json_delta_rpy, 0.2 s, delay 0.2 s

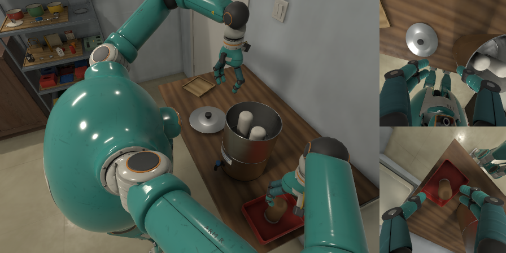R 380 -344 186, 0 0 -100, -68 73 0, 66, tips 0 -42 145, 12 41 147, -12 41 147. L 411 72 300, 0 0 -100, 23 -97 0, 54, tips 0 36 145, 12 -35 146, -12 -35 146. Base. Camera 56 -470 770, 24 63 -74, 93 -38 -3

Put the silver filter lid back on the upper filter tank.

{"left": {"position": {"x": -2.4, "y": 33.1, "z": -2.8}, "rotation": {"roll": -0.2, "pitch": 0.3, "yaw": -1.3}}}
